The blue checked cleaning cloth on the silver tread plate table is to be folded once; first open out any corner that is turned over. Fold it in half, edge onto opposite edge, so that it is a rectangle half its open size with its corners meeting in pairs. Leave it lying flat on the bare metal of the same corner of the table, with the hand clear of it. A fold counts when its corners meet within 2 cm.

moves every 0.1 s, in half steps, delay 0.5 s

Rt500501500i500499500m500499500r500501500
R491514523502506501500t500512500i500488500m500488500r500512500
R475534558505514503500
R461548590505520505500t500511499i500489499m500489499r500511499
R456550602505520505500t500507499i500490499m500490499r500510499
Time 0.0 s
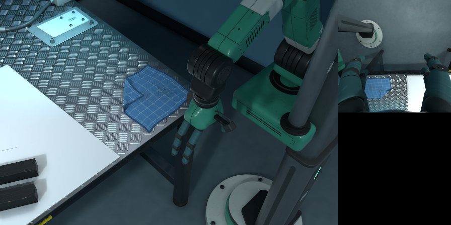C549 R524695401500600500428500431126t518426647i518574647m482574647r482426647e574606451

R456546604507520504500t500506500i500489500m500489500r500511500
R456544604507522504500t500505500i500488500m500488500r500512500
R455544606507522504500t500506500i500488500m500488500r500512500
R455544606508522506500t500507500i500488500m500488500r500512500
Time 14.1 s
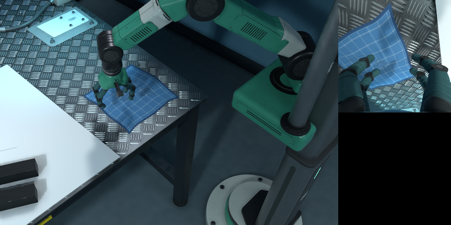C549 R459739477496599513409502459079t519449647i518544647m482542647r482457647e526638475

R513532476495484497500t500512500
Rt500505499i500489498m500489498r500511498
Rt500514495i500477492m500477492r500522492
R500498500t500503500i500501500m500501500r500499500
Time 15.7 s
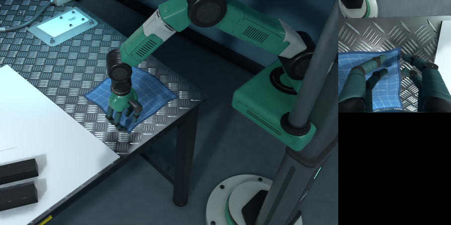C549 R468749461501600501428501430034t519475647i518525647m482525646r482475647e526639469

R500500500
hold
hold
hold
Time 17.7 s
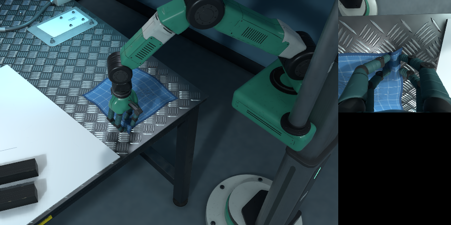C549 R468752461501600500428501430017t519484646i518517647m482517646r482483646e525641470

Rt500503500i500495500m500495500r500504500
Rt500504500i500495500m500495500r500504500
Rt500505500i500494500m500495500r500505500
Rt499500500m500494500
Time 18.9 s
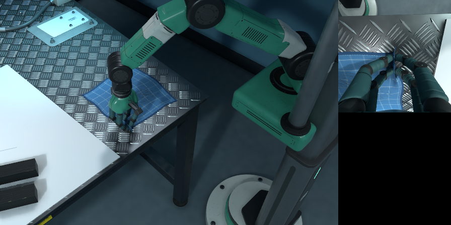C549 R468752461500600500428500430001t519491647i518508648m482507648r482491648e525640470

R504460517483494513500
R512444532478492520500
R522446540476492520500
R532450545476492520500
R540456554476492519500
R548464558478492518500
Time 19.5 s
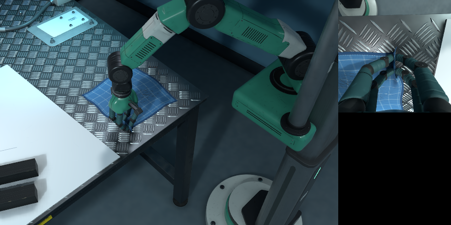C549 R468751461500600499428499430000t519492647i518508648m482507648r482491647e525639470

R553474561478492518500
R559486561478490518500
R563496562476490519500r500514494
R564510558476490519500
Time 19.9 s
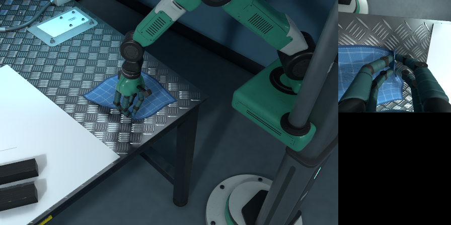C549 R472741467487598483433479428000t519492647i518508648m482507648r482491647e534627480

R561520555476490519500
R557530547478490520500
R550534541480492519500
R533526525486494512500
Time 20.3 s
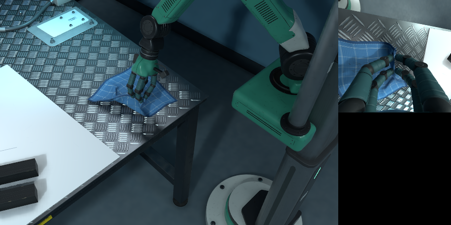C549 R481735478477592468441461430000t519492647i518509648m482507648r482492647e543619491

hold
hold
R500500498500500500500
hold
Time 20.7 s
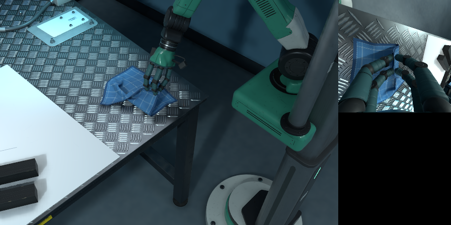C549 R493738488468582453451443434000t519492647i518509648m482507648r482492647e546620505

hold
hold
hold
R510512508499498504500
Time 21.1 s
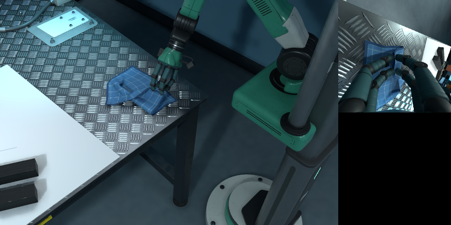C549 R497741491465577447456437436000t519492647i518509648m482507648r482492647e545623512

R520524514498498507500
R522534515
R517534508
R513534501
R510528499
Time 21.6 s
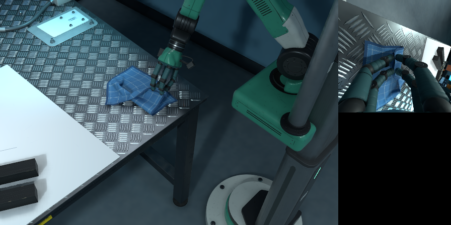C549 R497741491465577447456437437000t519492647i518509648m482507648r482492647e545623512

R506518499
hold
hold
hold
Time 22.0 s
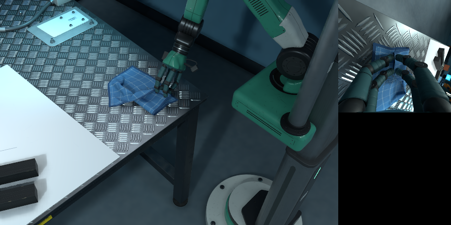C549 R501747493463576446458435437000t519492647i518509648m482507648r482492647e543627516

hold
hold
hold
hold
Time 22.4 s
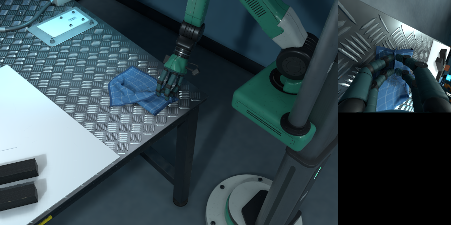C549 R502750493463576446458435437000t519492647i518509648m482507648r482492647e541629518

R494492493i500485493m500485493
R490484486t500504497i500491495m500492495r500507496
R490486486t500493499i500504498m500505498r500495499
R497492497t500486500i500513499m500514499r500486500
R510496514498500500500t500485500i500516500m500516500r500484500
R521490526500500500500r500488500
R529480532511500493500t500496500i500506500m500506500r500495500
R526466529521500484500
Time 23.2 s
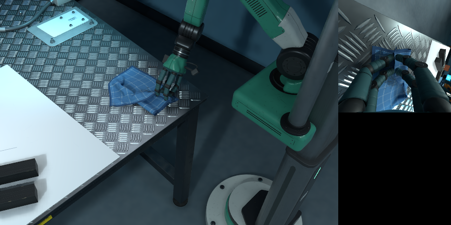C549 R500748491463576446458435437001t519492647i518508647m482508647r482492647e541628516

R517444516530500480500
R506432507530500480500
R500446502521500486500
hold
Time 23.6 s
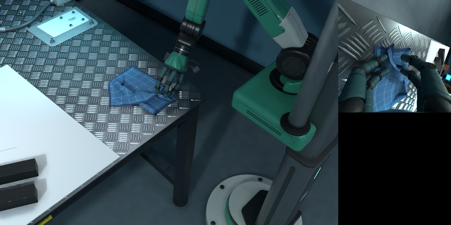C549 R503747494463576446458435437030t519477646i518523647m482522647r482477646e543627517

hold
hold
hold
hold
